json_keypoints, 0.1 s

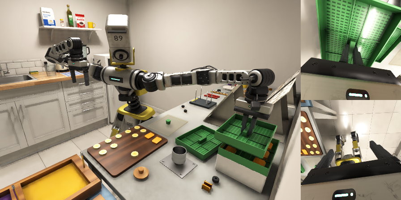R 281 -111 262, 0 0 -100, 0 -100 0, 110. L 146 731 159, 0 -1 -100, -19 -98 1, 14. Base. Camera 809 716 486, -78 -52 -35, -55 83 0
{"right": {"points": [281.0, -110.8, 381.7, 281.1, -45.7, 261.8, 281.0, -175.7, 261.7]}, "left": {"points": [146.8, 732.6, 279.1, 143.1, 714.5, 159.4, 149.5, 747.4, 158.9]}, "base": [0.0, 0.0, 0.000]}

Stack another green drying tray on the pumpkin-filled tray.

{"right": {"points": [281.0, -111.0, 381.7, 281.0, -45.9, 261.8, 281.0, -175.9, 261.7]}, "left": {"points": [149.3, 743.6, 272.5, 147.3, 733.2, 152.5, 151.1, 753.3, 152.4]}}
